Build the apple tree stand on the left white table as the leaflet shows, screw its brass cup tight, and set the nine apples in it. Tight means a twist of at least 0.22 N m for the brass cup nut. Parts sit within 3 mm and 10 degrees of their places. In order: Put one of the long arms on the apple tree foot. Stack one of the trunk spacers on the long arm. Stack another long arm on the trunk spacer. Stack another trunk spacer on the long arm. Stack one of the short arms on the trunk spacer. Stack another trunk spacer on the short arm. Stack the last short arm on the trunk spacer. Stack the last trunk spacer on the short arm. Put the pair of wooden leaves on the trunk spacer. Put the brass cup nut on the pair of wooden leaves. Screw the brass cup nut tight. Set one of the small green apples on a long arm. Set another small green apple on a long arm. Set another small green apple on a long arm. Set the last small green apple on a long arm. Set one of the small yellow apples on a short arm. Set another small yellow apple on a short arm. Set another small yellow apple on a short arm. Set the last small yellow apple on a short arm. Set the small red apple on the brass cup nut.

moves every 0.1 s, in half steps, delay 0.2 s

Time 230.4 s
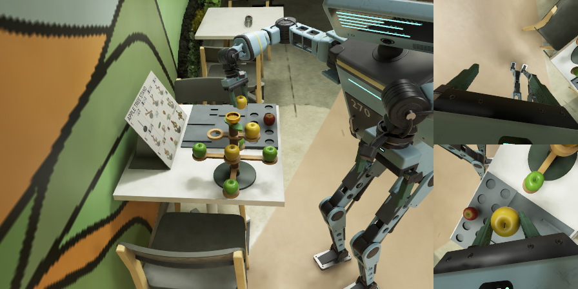C538 R513709587522594474423501436054e567648639 L580646392499600499461500592110e657594386

R439462410500488500500
R439460410500488500500
R439462410500488500500
R441464410498488502500
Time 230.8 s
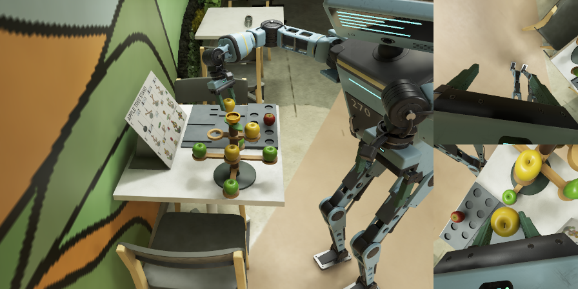C538 R497698565525594477431501428054e544645619 L580646392499600499461500592110e657594386

R451472411500488502500
R462478419500490500500e459482411
R477490438500494500500
R491498459500496502500
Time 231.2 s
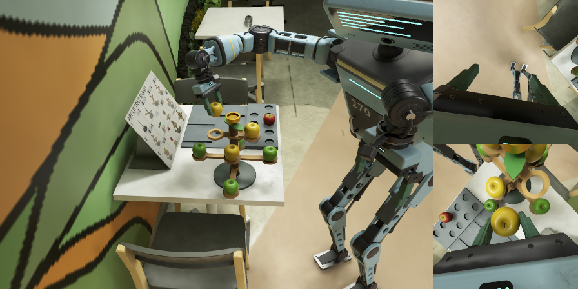C538 R486692548527594479437500423054e534643603 L580646392499600499461500592110e657594386

R498504480
hold
hold
hold
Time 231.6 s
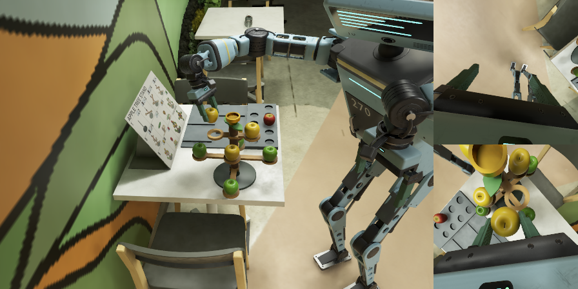C538 R483690538527594480440500420054e530641593 L580646392499600499461500592110e657594386

hold
R505500484
R510502467
R512504453
R514508447
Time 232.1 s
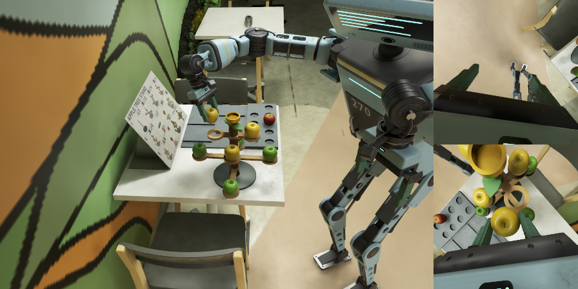C538 R484691535527594480440500420054e530641592 L580646392499600499461500592110e658594386

R513518457
R508528471
R503528488
R502522498
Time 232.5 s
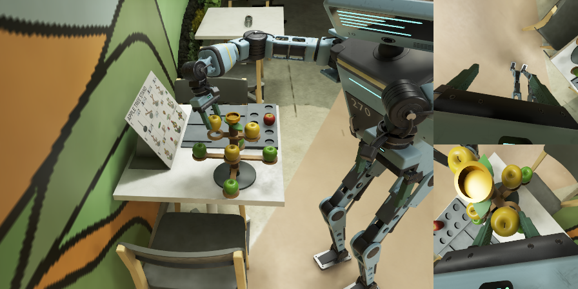C538 R486694525527594480440501420054e528643587 L580646392499600499461500592110e658594386

R500512500
hold
hold
hold
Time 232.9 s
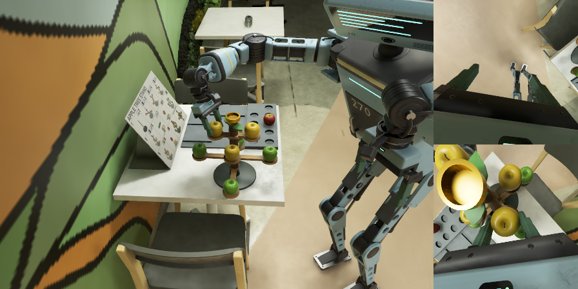C538 R487698524527594480440500420054e528644587 L580646392499600499461500592110e658594386

R500502500500500500513
hold
hold
hold
hold
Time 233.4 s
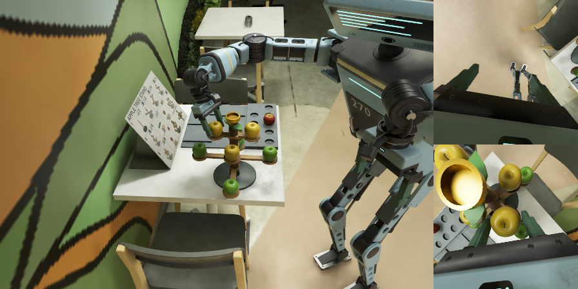C538 R487698524527594480440500420067e528645587 L580646392499600499461500592110e657594386

hold
R494478504
R491458513500500500505
R495448540498502498500
R506452574
R525476594498500496500
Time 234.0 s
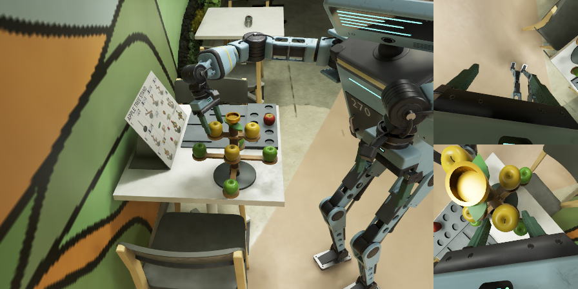C538 R485693526527594480440500420070e528643587 L580646392499600499461500592110e658594386

R548506603496500494500e542500601
R562528600496502494500e554512608
R569538593498500494500e560522600
R573548585498500494500e563522587
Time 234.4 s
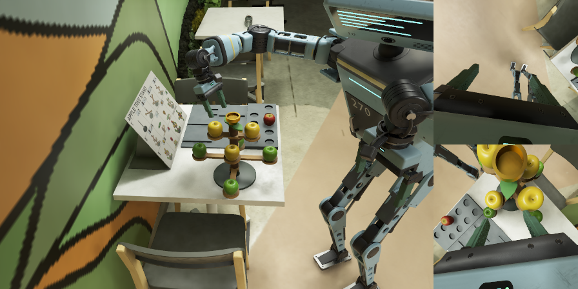C538 R493689548530593477439500421072e538642611 L580646392499600500461500592110e657594386

R574554581496500494500
R576556578
R578560578498498494500
R578556576498498494500
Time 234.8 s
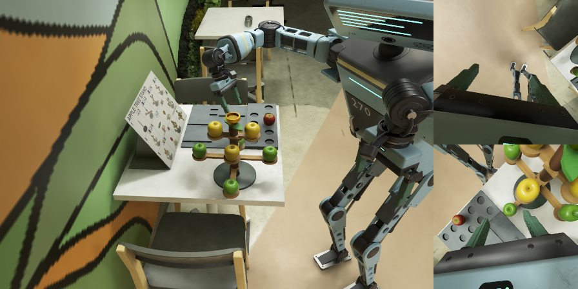C538 R509700566533591474438500421072e554647629 L580646392499600500461500592110e657594386

R578556574498500494500
R576556576498500496500
R574556579498500496500e579502540
R574554581496500496500e577502534
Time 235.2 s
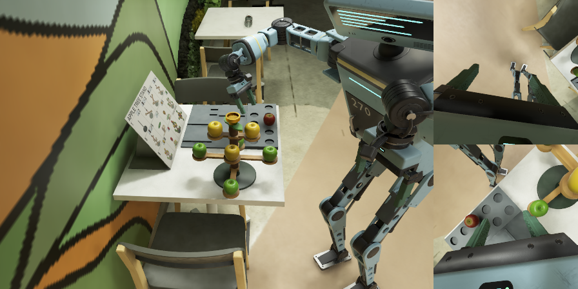C538 R527713583536589473439500421072e571648641 L580646392499600500461500592110e658594386

R572554579496498496500e572500529
R566554573498498496500e558498520
R557554564498500496500
R537548543
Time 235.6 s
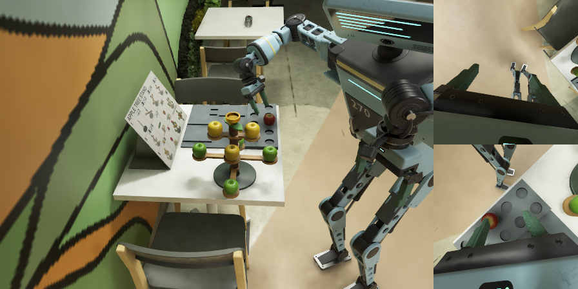C538 R541724598538588471439500421072e584648647 L580646392499600499461500592110e658595386

R520538521
R507522508
hold
hold
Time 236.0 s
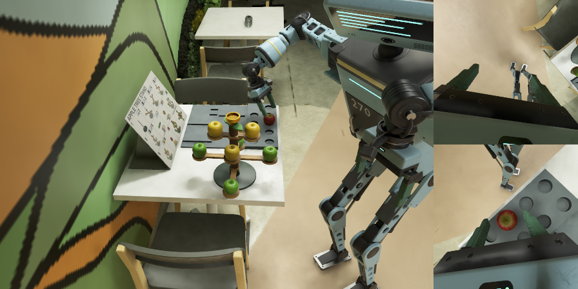C538 R550735608539587469439499420072e590648648 L580646392499600499461500592110e658594386

hold
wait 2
R500516498500500498500
R500534496
R500540498
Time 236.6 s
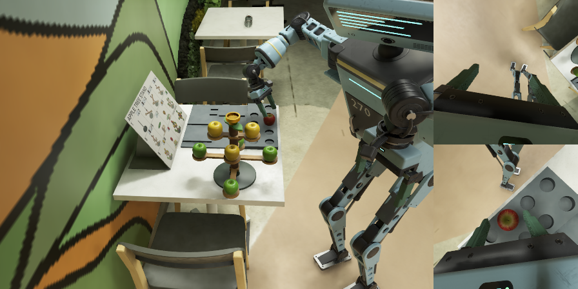C538 R550735608539587470439500420072e590647648 L580646392499600499461500592110e658594386

R500540500
R500536500
R500530500
R500518500
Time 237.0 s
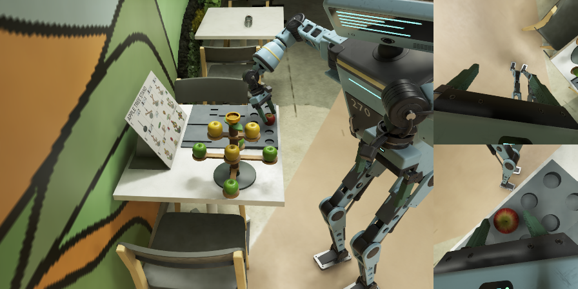C538 R550743608540586470439500420072e584649647 L580646392499600499461500592110e657594386

hold
hold
R500500500500500502460
R500500500500500500460
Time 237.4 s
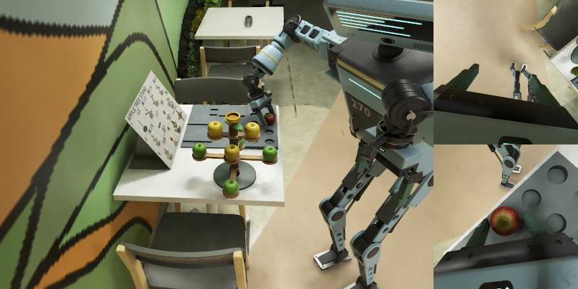C538 R550748608540586470439500421072e581649646 L580646392499600499461500592110e657594386

R500500500500500500460
R498500500500500500460
R500500500500500500490
R500500500500500500490
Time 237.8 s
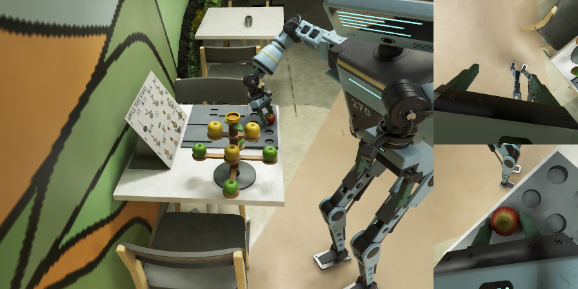C538 R550748608540587470439500421055e581649646 L580646392499600499461500592110e657594386

R500498500500500500490
hold
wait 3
R500482500
R498458496
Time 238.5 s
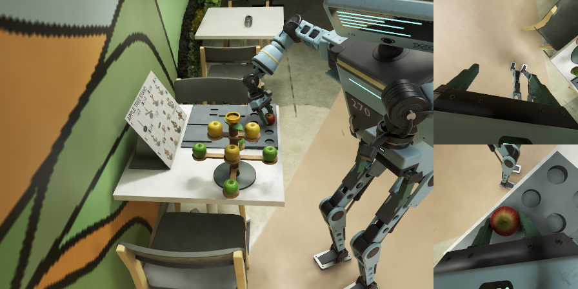C538 R550748608540587470439500420055e582649646 L580646392499600499461500592110e658594386

R491434485500502500500e533494511
R484418469500506500500e529498508
R472416450500508500500e510500503
R465418435500508498500
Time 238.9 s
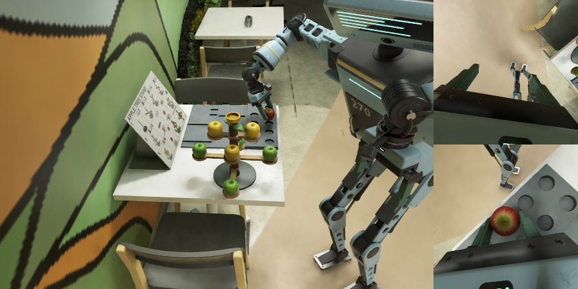C538 R548734605539587469438500422055e588648648 L580646392499600499461500592110e657594386

R460422425500510498500
R458426423500512498500
R458426421498510500500
R458426421498510500500
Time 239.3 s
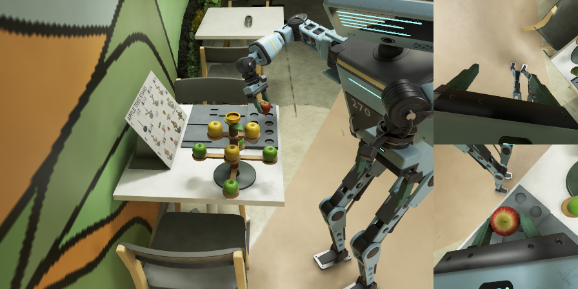C538 R539717589537587467432501427055e582648646 L580646392499600499461500592110e657594386

R458426423500510500500
R458426423500510500500
R458426421498512500500
R458426423500512500500
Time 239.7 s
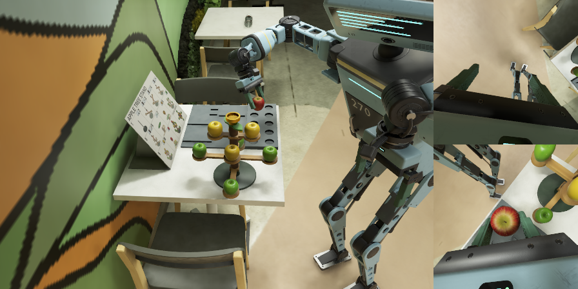C538 R530700572534587464426501432055e570647641 L580646392499600499461500592110e657594386

R458426423500510500500
R458426421498510500500
R458428421500510500500e438472447
R458430421500512502500e441468442
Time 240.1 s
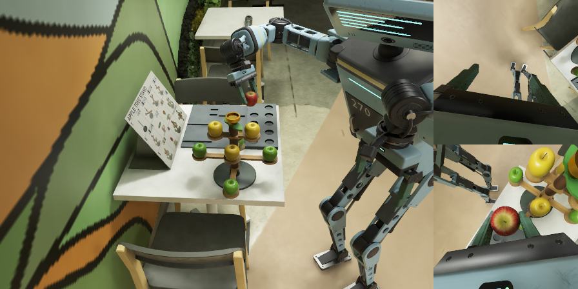C538 R521683554531586461421500439055e556645631 L580646392499600499461500592110e657594386

R458440423500510502500e447472442
R463456431500508500500e454480443
R472476446498506500500e469486458
R481492463
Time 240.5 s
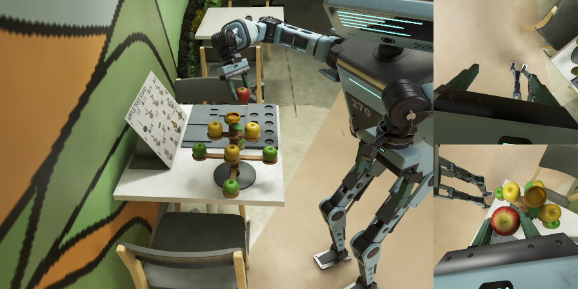C538 R512670538528587459417501445055e544639618 L580646392499600499461500592110e657594386

R490500481
hold
hold
hold
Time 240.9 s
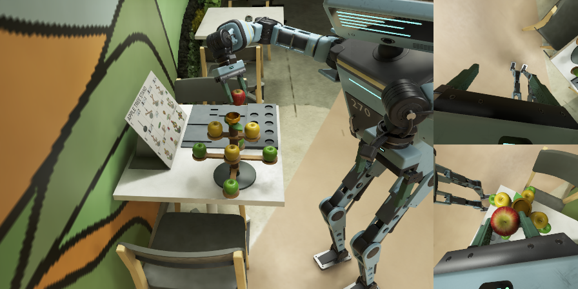C538 R509669533527586458416500446055e541638614 L580646392499600499461500592110e657594386

hold
R493502487
R486504471
R481506459
R478510454
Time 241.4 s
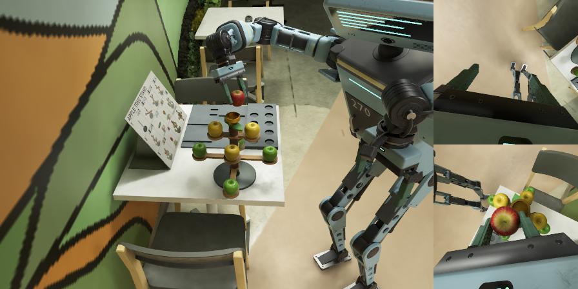C538 R508670530527586458416500446055e539638611 L580646392499600499461500592110e658594386

R481522463
R488532479
R495528492
R500520500
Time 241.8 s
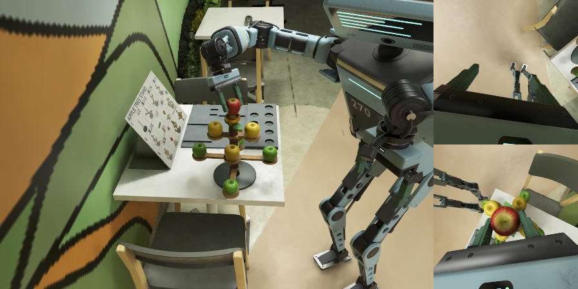C538 R504674522528587458416500446055e535639604 L580646392499600499461500592110e657594386

hold
R500504500
hold
hold
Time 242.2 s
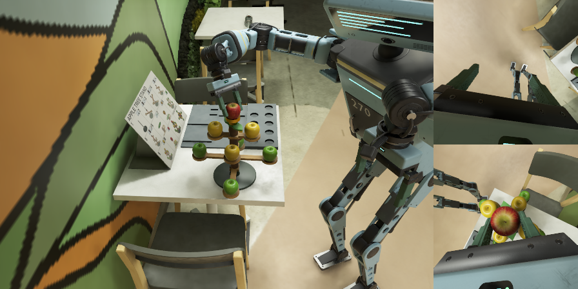C538 R504677522527586458416500446055e535640605 L580646392499600499461500592110e658594386

R498502500500500500512
hold
hold
hold
hold
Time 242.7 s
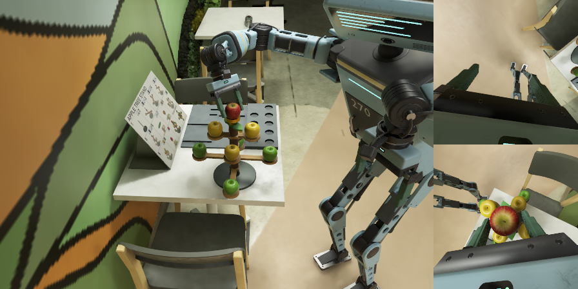C538 R503677522527586458416500446067e535640605 L580646392499600499461500592110e657594386

hold
R497480508
R491458517
R488436529e506470506
R493424543502500500500
R513432563
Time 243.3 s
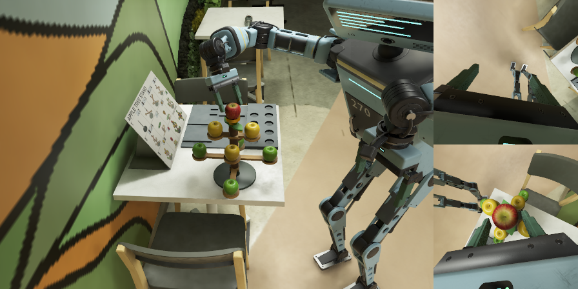C538 R502669525527586458416500446067e536637605 L580646392499600499461500592110e658594386

R536452579500500500523
R551466588
R557476592
R559484588
